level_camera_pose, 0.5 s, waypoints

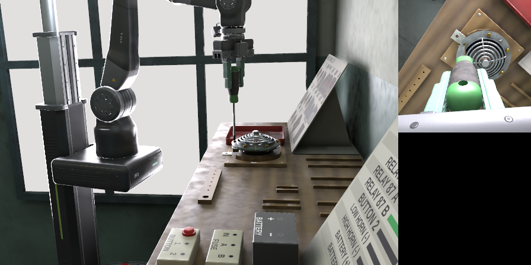R 93 157 1245, 0 100 0, 82 0 57, 31. Base. Camera 378, -1 23 97, 100 4 0
R523539561500600500582500557031 B500500500

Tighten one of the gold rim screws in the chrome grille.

R522540561501600500588499452021
